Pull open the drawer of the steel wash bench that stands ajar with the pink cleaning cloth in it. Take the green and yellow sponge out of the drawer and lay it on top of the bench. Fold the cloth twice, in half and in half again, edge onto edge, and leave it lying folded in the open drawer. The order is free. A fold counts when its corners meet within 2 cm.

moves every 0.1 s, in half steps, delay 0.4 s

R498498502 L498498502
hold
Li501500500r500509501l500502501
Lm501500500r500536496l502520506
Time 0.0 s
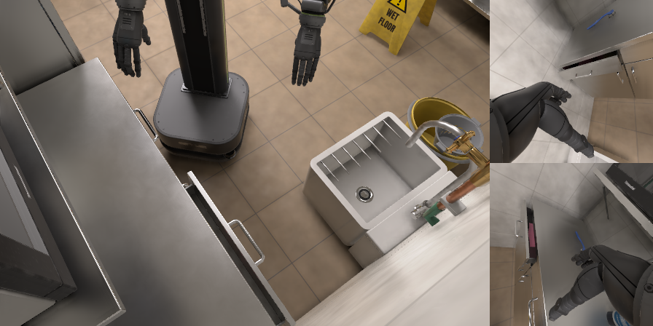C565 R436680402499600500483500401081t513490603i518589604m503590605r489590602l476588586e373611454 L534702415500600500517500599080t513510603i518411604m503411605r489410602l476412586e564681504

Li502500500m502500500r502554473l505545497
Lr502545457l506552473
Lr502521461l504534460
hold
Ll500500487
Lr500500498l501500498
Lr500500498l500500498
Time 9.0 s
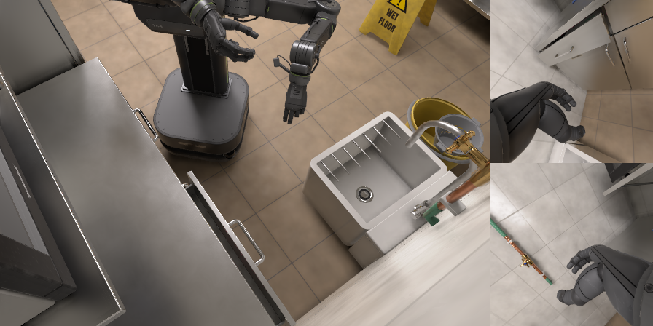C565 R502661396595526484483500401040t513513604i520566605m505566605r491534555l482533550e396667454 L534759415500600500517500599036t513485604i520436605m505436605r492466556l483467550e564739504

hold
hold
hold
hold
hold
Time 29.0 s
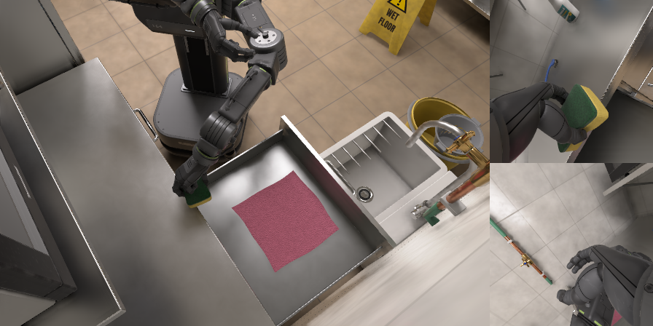C565 R502662396595526484483500401040t513513604i520566605m505566605r491534555l482533550e396667455 L463731338512596474592499540046t512491604i520431605m505432606r492466551l482466546e514696424

L463556499t500492500i500504500m500504499e471524492
L480558502t501490500i500505500m500505499r500500499l500499499
L492542503t501489499r500500498l501499498
L496524505t500491499
L498508504t500493499i500503499m500504499r500499498
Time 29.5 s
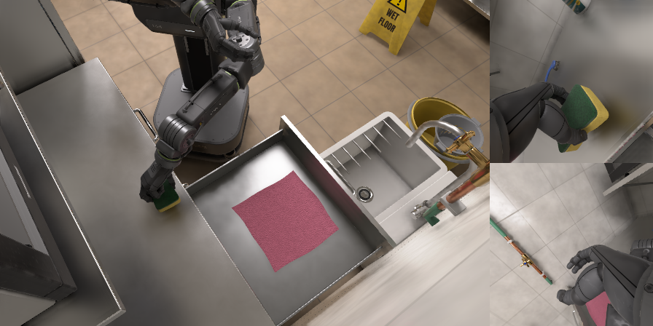C565 R502662397595526484483500401040t513513604i520566605m505566605r491534555l482533550e396667455 L443737337515596475586500550048t512492605i520431606m505432606r492466553l482467548e498696421

Lt500496500i500502500m500503500r500500499
Lr499500500
Lt500497500m500502500r500500501l500500501
Li500502500r500500502l500501502
Lt500496500l500500501
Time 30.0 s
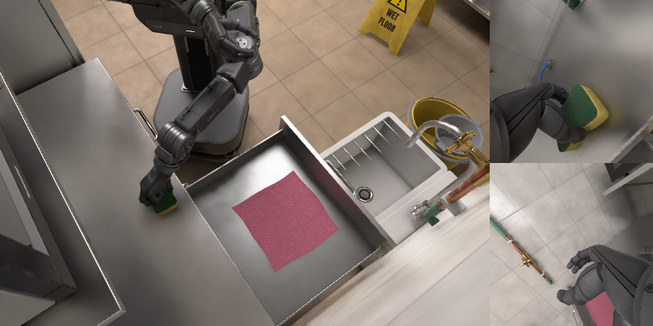C565 R503662396595526484483500401040t513513604i520566605m505566605r491534555l482533550e396667455 L441744337515596475586500550044t513489604i520432605m506432605r492465551l483466546e497699420

Lt500500501i500498500m500498499l500500501
Lt500507501i500491501m500491500r500500502l500500501
Lt500512500i500487500m499486500
Lt500510499i500489499m499488499l500500501
Lt500507499r500500501l500500501
L499494502t500503499l500500501
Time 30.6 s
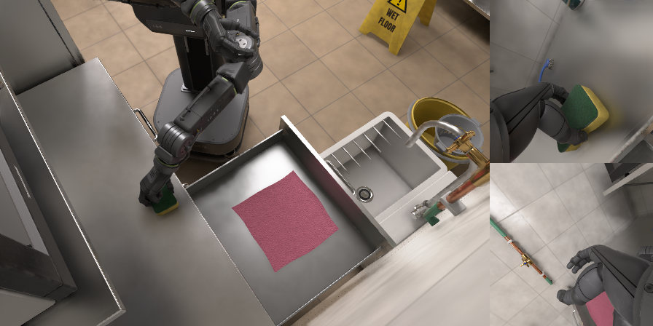C565 R502662396595526484483500401040t513513604i520566605m505566605r491534555l482533550e396667455 L441743337515596475586500550052t512494605i520429606m506429606r492465553l482466548e497699420

L503468503t500501500
L509442504500498500500m500501500r500501501
L531426503501484503500l500500501
L556430502501466507500m500501501
L585446500502448510500i500501500e551452522
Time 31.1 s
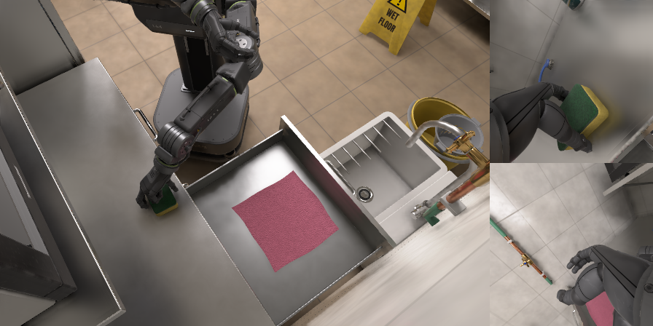C565 R502662396595526484483500401040t513513604i520566605m505566605r491534555l482533550e396667455 L441743337515596475586500550077t512505604i520416605m505416605r492466555l482467549e496699420

L607468499502436512500e562452527
L620482500503430512500
L626492500503426514500
L629494499503426514500e564488523
L627498499503426514500e562504518
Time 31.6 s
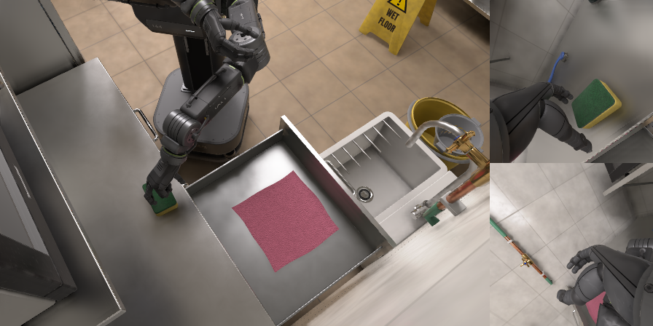C565 R502662397595526484483500401040t513513604i520566605m505566605r491534555l482533550e396667455 L451732337516596478576502565076t512505605i520417605m505417605r492466556l482467550e501693422

L627504499503426514500
L624512500504426515500
L627524499503428512500e545524511
L631536500503432512500e544530508
L633552499504436511500e543542506
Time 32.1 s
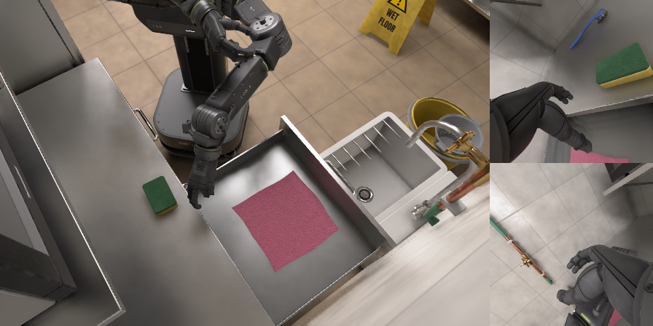C565 R502662397595526484483500401040t513513604i520566605m505566605r491534555l482533550e396667455 L475730336514598488536507593076t512505605i520417605m505417606r492466556l482467550e514687428

L633564499502438512500e541546505
L631572500502440510500
L628578501502440510500
L619584502502440510500
L608592501502440510500
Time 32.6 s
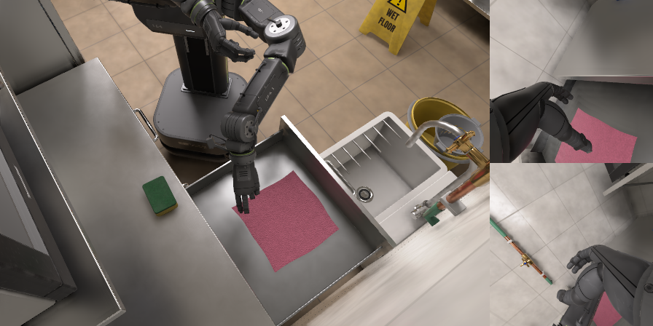C565 R502662396595526484483500401040t513513604i520566605m505566605r491534555l482533550e396667455 L501737336508600496489505599076t512505605i520417605m505417606r492466556l482467550e524691430

L584602502501456507500
L560610502500474504500
L536616503
L518618504
L506608502
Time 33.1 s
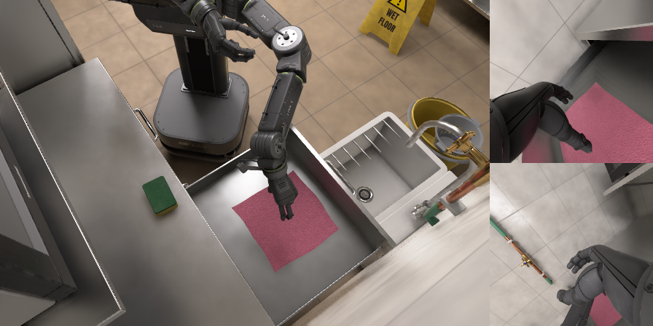C565 R503662396595526484483500401040t513513604i520566605m505566605r491534555l482533550e396667455 L524753335501600500451501587076t512505605i520417605m505417606r492466556l482467550e530700430

L501590503
L498558504
L498530504
hold
hold
